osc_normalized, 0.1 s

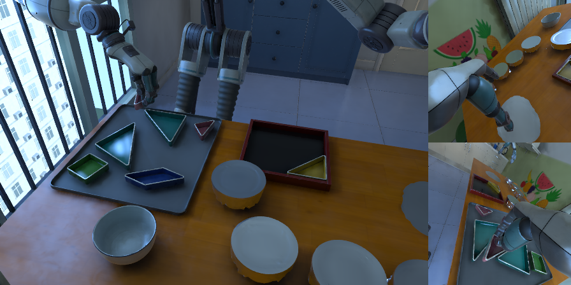R 374 -30 103, 4 11 -99, 30 95 12, 0, tips 22 49 153, 30 67 154, 6 67 154. L 420 764 230, 0 0 -100, -98 18 0, 119, tips 21 13 152, 30 -130 154, 6 -130 154. Camera 1086 469 596, -74 -29 -62, -38 93 2

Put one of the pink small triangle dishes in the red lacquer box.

[0.015, 0.104, 0.020, -0.004, 0.005, 0.088, 1.00, 0.000, 0.000, 0.000, 0.000, 0.000, 0.000, 0.000, 0.000, 0.000, 0.000, 0.000, 0.000, 0.000, 0.000, 0.000, -1.00, 0.000, 0.000, 0.000, 0.000, 0.000, 0.000, 0.000, 0.000, 0.000]
